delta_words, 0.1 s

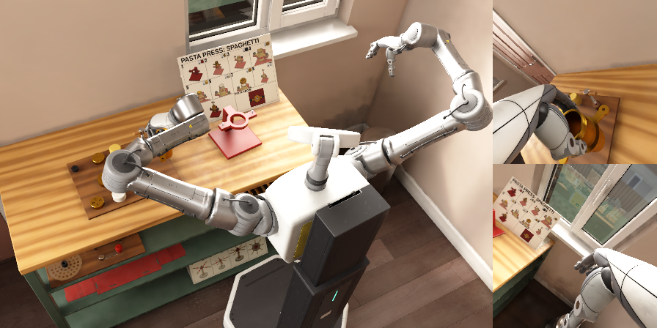R 586 1206 1467, 0 100 0, -51 0 86, 104, tips 9 -10 133, 25 112 135, 7 113 135, -11 113 131. L -221 1386 1213, 0 100 0, 98 0 -21, 50, tips 13 -17 134, 26 -81 135, 7 -83 136, -11 -45 61. Base. Camera 1554, 5 78 62, 100 -6 0

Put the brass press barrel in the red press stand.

R right 0 tipaway 0 L right 47 up 33 away 25 cw 11 close 15t503464491i498517496m499519494r500499499 B500500500
